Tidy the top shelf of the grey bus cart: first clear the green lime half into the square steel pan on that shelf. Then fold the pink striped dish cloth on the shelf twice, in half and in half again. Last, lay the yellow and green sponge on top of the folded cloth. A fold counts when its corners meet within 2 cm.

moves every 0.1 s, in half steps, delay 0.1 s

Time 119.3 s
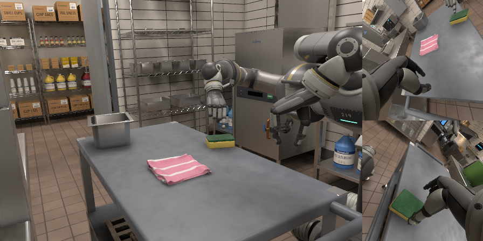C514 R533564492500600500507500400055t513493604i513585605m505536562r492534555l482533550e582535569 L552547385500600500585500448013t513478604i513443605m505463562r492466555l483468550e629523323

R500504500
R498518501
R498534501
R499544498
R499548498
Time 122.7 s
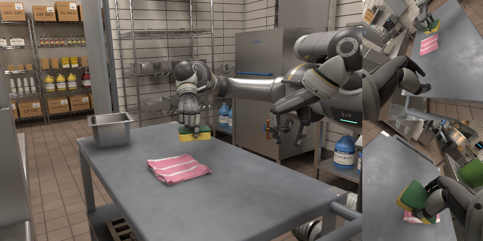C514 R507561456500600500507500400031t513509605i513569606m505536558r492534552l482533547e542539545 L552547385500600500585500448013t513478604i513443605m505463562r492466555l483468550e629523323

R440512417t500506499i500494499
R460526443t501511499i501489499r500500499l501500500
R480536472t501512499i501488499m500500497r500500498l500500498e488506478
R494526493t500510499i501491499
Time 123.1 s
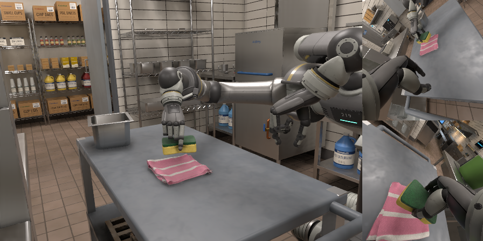C514 R496566441500600500507500400029t513511604i513567605m505537559r492534552l482533548e530542529 L552547385500600500585500448013t513478604i513443605m505463562r492466555l482468550e629523323

Rt500506500i500494500r500500498l500500498
R500502500t500505500i500496500r500501499
Rt500504500i500497500
Rt500504500m500500501r500500501l500500501
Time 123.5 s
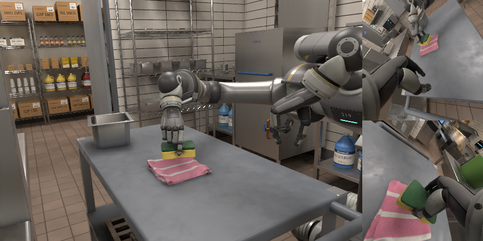C514 R495568440500600500507500400028t513511605i512567606m505537556r492535550l482533545e530542528 L552547385500600500585500448013t513478604i513443605m505463562r492466555l482468550e629523323

Rt500504500i500497500m500500502r500499502l500500502
R501508502t500503500m500500503r500499502
R499524504r500500502l501500502
R497536505m500500502
R495538505t501507499i501493499
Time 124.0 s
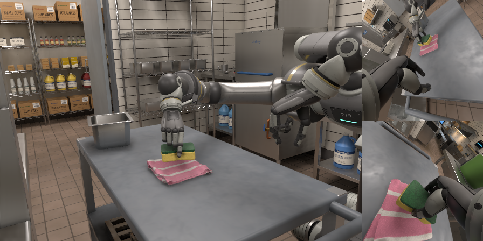C514 R495570441500600500507500400031t512509605i512569606m505537559r492534552l482533547e530543529 L552547385500600500585500448013t513478604i513443605m505463562r492466555l483468550e629523323

R497534503t501512499i502488499m500500499r500500499l500500499
R501526502t501513499m500500497r500500498l500500498
R500518500t500510499i500491499
R500508500t500506499i500495499m500500497r500500498l500500498
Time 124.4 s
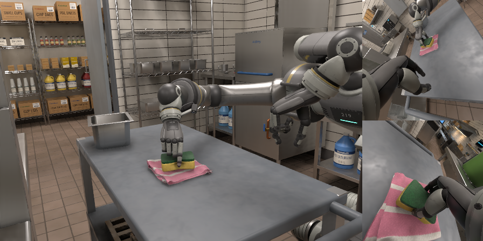C514 R495577442500600500507500400027t513512605i513565606m505537559r492534552l482533547e531546530 L552547385500600500585500448013t513478604i513443605m505463562r492466555l483468550e629523323

Rm500500499
Rt500504500i500496500
Rt500504500i500496500m500500502r499500501l500500501
Rt500502500i500498500
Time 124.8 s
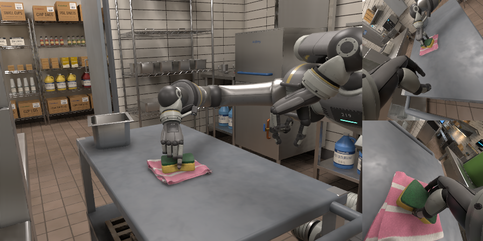C514 R495578442500600500507500400028t513511604i513566605m505537556r492534550l482533545e531546530 L552547385500600500585500448013t513478604i513443605m505463562r492466555l482468550e629523323

Rt500496501i500505501m500500503r500500503l500500502
Rt500488500i500513500m500500504r500500504l500499503
Rt500487500i500514500m500500504l500499503
Rt501489499i501511499
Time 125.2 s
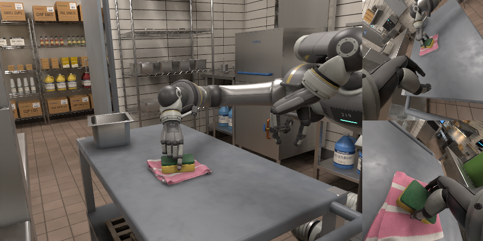C514 R495578442500600500507500400042t512502605i512577606m505536561r492534554l482533548e531546530 L552547385500600500585500448013t513478604i513443605m505463562r492466555l483468550e629523323

Rt500495499i500505499r500500501
R500486500i501500500
R500464500i500499500
R500436506
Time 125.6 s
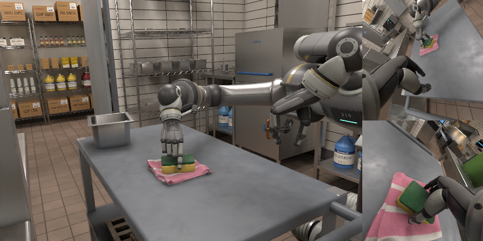C514 R495576442500600500507500400053t512495604i513584605m505537562r492534555l482532550e531546530 L552547385500600500585500448013t513478604i513443605m505463562r492466555l482468550e629523323

R500414515e498468499
R501406535e505464511
R502416560e516470527
R501428579e525478539
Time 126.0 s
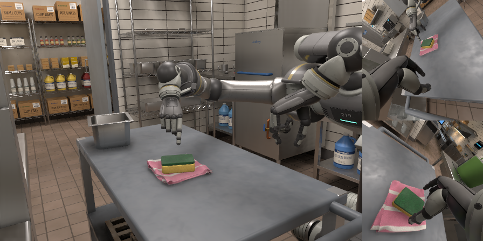C514 R495558447500600500507500400053t512495604i513584605m505537562r492534555l482532550e531540531 L552547385500600500585500448013t513478604i513443605m505463562r492466555l483468550e629523323

R499436587
R501446579
R500460560
R499476535
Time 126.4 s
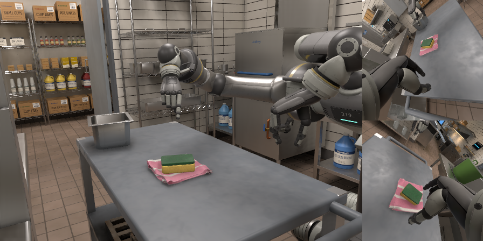C514 R495545464500600500507500400053t512495604i513584605m505537562r492534555l482532550e537536539 L552547385500600500585500448013t513478604i513443605m505463562r492466555l482468550e629523323

R500490515
R499498504
hold
hold
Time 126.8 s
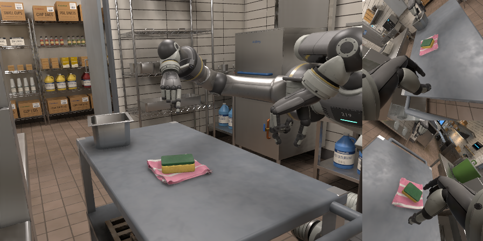C514 R495543467500600500507500400053t512495604i513584605m505537562r492534555l482532550e538535540 L552547385500600500585500448013t513478604i513443605m505463562r492466555l483468550e629523323

hold
hold
hold
hold
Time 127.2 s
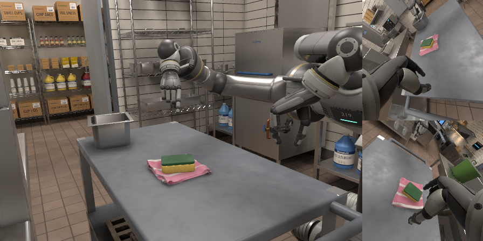C514 R495543467500600500507500400053t512495604i513584605m505537562r492534555l482532550e538535540 L552547385500600500585500448013t513478604i513443605m505463562r492466555l483468550e629523323

hold
hold
hold
hold
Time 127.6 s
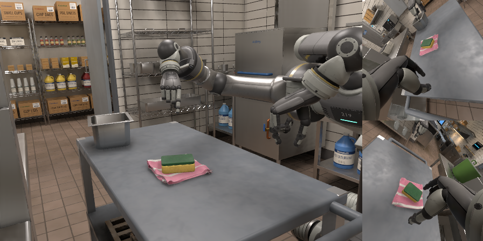C514 R495543467500600500507500400053t512495604i513584605m505537562r492534555l482532550e538535540 L552547385500600500585500448013t513478604i513443605m505463562r492466555l482468550e629523323

done
